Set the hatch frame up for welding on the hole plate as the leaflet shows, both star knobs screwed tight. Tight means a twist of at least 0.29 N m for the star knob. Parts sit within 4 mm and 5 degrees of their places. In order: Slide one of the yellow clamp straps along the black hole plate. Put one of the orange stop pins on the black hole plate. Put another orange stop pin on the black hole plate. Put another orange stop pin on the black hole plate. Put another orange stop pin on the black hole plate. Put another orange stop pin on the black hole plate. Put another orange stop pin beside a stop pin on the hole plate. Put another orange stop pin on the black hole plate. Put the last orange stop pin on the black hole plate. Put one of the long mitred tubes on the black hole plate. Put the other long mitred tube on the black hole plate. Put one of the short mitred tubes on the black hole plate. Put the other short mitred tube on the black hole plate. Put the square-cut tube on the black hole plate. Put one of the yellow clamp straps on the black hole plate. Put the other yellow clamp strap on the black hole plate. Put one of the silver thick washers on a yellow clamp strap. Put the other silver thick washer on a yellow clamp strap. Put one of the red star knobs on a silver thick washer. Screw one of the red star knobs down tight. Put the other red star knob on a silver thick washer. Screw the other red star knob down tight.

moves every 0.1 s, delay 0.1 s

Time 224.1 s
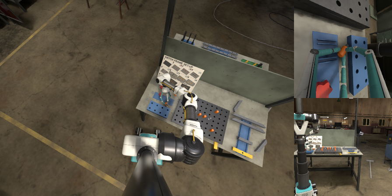C569 R549799348511575435421467448020t500483698i513508698m486511699e574700321

R498493501
R498487502t500518494i478489491m522481489
R498479503
R498474503i483491493m522480489e510486504
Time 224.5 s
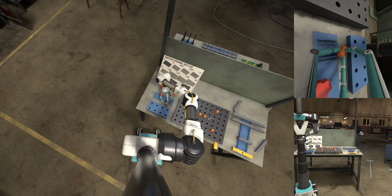C569 R549797349511575435421467448018t500483699i510506697m486510699e575700321

R499470502
R499470500
R499472500
R498475500i485491494m521480489e508484505
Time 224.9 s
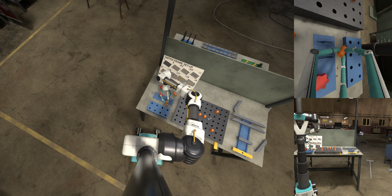C569 R549789350511575435421467448018t500483699i510506697m486510699e580695321

R498479500
R498483500e503484506
hold
R499494499m521479489
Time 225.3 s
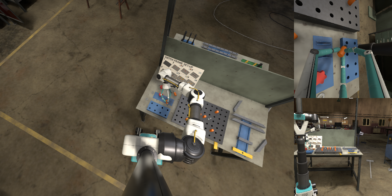C569 R548782350511575435421467448018t500483699i509506697m485509699e583690323

hold
hold
R502494498502501500500i487491495
R506489497505503499500
